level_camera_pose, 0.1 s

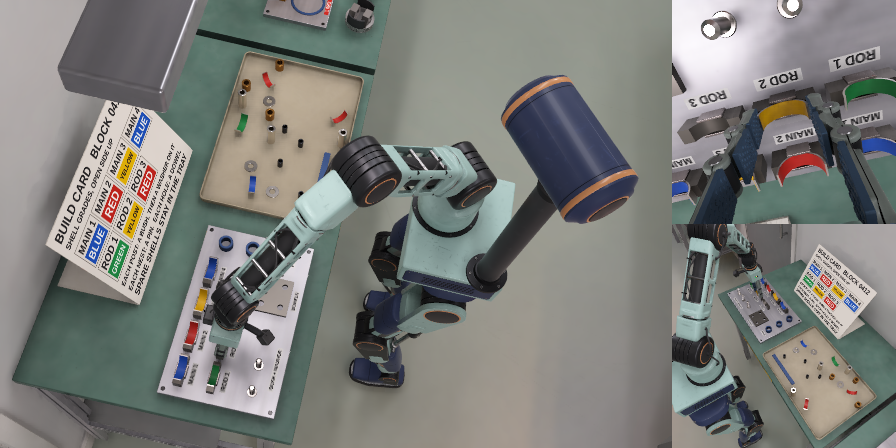R -86 1572 445, -11 99 2, -20 0 -98, 45. Base. Camera 1641, 9 90 42, 100 -10 0
R479893361489599502480500402045 B500500500

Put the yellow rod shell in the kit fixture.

R478894362497600500480500402036
